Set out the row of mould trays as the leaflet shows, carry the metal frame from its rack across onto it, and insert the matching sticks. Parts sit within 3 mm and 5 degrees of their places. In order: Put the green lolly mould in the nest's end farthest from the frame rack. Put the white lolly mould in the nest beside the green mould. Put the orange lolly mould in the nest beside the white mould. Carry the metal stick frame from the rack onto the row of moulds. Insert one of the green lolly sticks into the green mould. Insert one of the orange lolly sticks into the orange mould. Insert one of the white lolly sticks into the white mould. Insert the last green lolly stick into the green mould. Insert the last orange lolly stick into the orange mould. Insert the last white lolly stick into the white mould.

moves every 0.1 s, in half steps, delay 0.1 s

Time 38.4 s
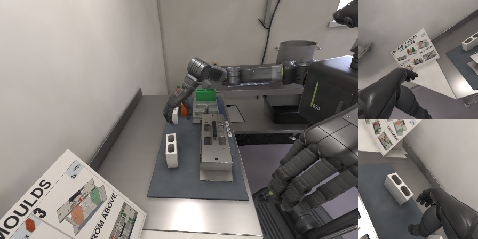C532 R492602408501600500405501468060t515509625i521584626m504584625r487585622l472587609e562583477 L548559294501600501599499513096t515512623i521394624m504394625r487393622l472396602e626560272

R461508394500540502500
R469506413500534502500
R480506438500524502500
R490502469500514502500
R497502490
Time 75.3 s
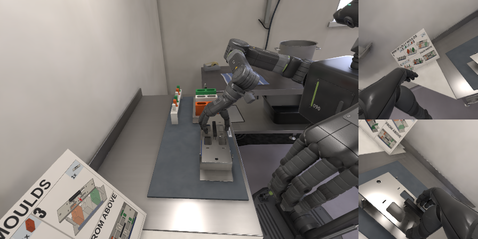C532 R528606396499600500400499495064t515500624i520580625m504579625r487580622l472597606e565551476 L548558294501600501599499513096t515512623i521394624m504394625r487393622l472396602e626560272

Rt500511500l500508496
Rt500501500r500499500l500509495
Rt500506500i500496500m500498500l500506497
Rt500501500i501499500m500499500r500499500l500499501
Rt500504500i501495500m500495500r500495500l500496502
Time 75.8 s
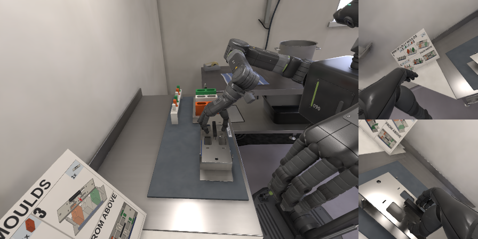C532 R528606396499600500400499495049t515512625i520576625m504576625r487578622l472604602e565551476 L548558294501600501599499513096t515512623i521394624m504394625r487393622l472396602e626560272

Rt500504500i500495500m500495500l500497502
Ri500495500m500495500r500495500l500499500
Rt500504500i500495500m500495500r500495500l500501500
Rt500504500i500495500m500495500r500495500
Rt500504500i500495500m500495500r500495500l500501499
